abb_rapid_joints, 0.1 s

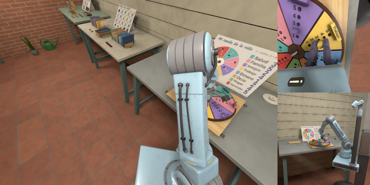R joints -34 34 -58 119 -11 58 -93, 426 -134 937, -26 -35 -90, -80 60 0, 15. Torso joints 464. Base. Camera 16 197 1448, 64 11 -76, 16 -99 0
MoveAbsJ [-34.0,34.1,-58.0,118.8,-10.7,57.8,-92.5], vmax, fine, tool0;
g_MoveTo 14.5;
Set_torso [464.3];
Set_base [0.0,0.0,0.0];

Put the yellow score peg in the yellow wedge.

MoveAbsJ [-33.4,34.8,-57.5,120.0,-9.5,56.0,-91.5], vmax, fine, tool0;
g_MoveTo 0.0;
Set_base [0.0,0.1,0.0];
